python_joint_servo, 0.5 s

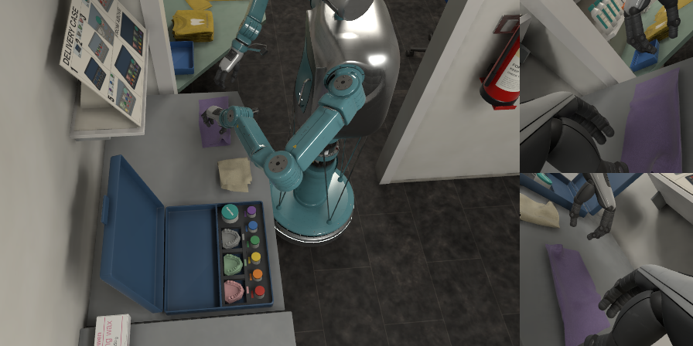R joints 58 55 -82 129 31 -50 44, 398 -117 95, 11 9 -99, 74 66 14, 36, tips 15 21 124, 21 72 125, 4 72 126. L joints 71 50 -91 118 40 -42 40, 443 102 95, 10 -9 -99, -71 69 -13, 36, tips 15 -21 124, 21 -72 125, 4 -73 125. Torso joints 379. Base. Camera 394 1170 1454, -6 -54 -84, -100 6 4
right.servo_j([1.020, 0.963, -1.430, 2.256, 0.544, -0.872, 0.762])
right.gripper.move(0.036)
right.move_thumb(0.015, 0.021, 0.124)
right.move_index(0.021, 0.072, 0.125)
right.move_middle(0.004, 0.072, 0.126)
left.servo_j([1.232, 0.867, -1.592, 2.062, 0.693, -0.738, 0.701])
left.gripper.move(0.036)
left.move_thumb(0.015, -0.021, 0.124)
left.move_index(0.021, -0.072, 0.125)
left.move_middle(0.004, -0.073, 0.125)
torso.move(0.379)
base.move(0.000, 0.000, 0.000)

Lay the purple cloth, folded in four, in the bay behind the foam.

right.servo_j([1.222, 0.933, -1.547, 2.121, 0.944, -0.771, 0.373])
right.move_index(0.021, 0.073, 0.125)
left.servo_j([1.443, 0.777, -1.746, 1.840, 1.232, -0.612, 0.160])
left.move_thumb(0.015, -0.021, 0.125)
left.move_index(0.021, -0.073, 0.125)
